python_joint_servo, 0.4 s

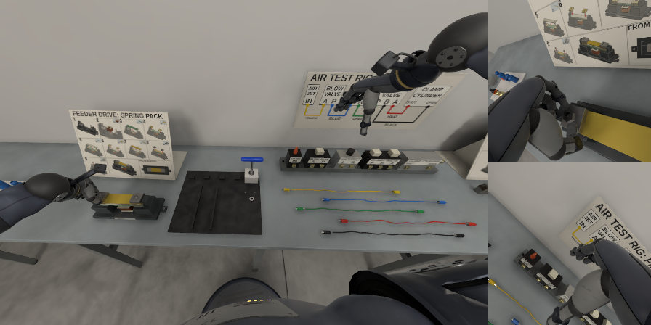R joints 3 111 11 117 95 -60 34, 467 -380 358, 0 0 -100, 100 0 0, 96, tips 15 -12 123, 21 106 124, 4 106 125, -13 107 122, -28 104 102. L joints 61 77 -79 106 42 -61 77, 518 455 90, 0 -1 -100, -84 -54 0, 13, tips 17 -27 106, 17 -66 108, 7 -44 74, -10 -40 66, -21 -39 60. Torso joints 765. Base. Camera 127 -14 618, 65 -12 -75, -18 -98 0
right.servo_j([0.044, 1.945, 0.194, 2.045, 1.666, -1.048, 0.597])
right.gripper.move(0.096)
right.move_thumb(0.015, -0.012, 0.123)
right.move_index(0.021, 0.106, 0.124)
right.move_middle(0.004, 0.106, 0.125)
right.move_ring(-0.013, 0.107, 0.122)
right.move_little(-0.028, 0.104, 0.102)
left.servo_j([1.066, 1.350, -1.380, 1.852, 0.731, -1.069, 1.337])
left.gripper.move(0.013)
left.move_thumb(0.017, -0.027, 0.106)
left.move_index(0.017, -0.066, 0.108)
left.move_middle(0.007, -0.044, 0.074)
left.move_ring(-0.010, -0.040, 0.066)
left.move_little(-0.021, -0.039, 0.060)
torso.move(0.765)
base.move(0.000, 0.000, 0.000)

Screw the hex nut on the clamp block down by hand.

right.servo_j([0.046, 1.944, 0.193, 2.046, 1.666, -1.049, 0.598])
left.servo_j([1.065, 1.104, -1.289, 1.714, 0.734, -1.692, 1.990])
left.gripper.move(0.009)
left.move_thumb(0.017, -0.032, 0.106)
left.move_index(0.017, -0.061, 0.108)
left.move_ring(-0.010, -0.040, 0.065)
